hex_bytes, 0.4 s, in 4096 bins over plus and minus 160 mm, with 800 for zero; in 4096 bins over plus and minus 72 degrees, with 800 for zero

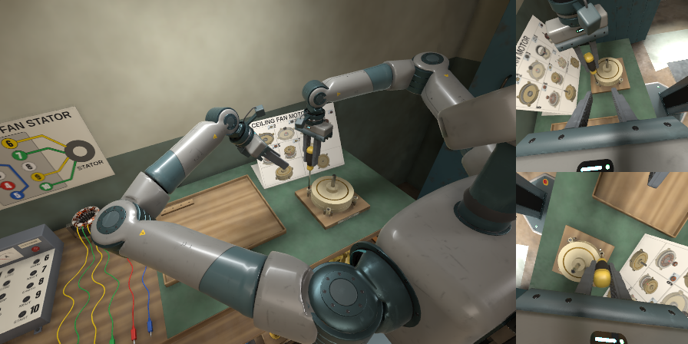R 154 576 751, -1 100 0, -65 0 76, 29. L 33 499 659, 59 76 28, 43 0 -90, 46. Base. Camera 775, -5 63 77, 100 8 0

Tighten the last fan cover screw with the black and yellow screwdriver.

8027F47F480A8012EFFFF7FF7FB803800800800A34800800800
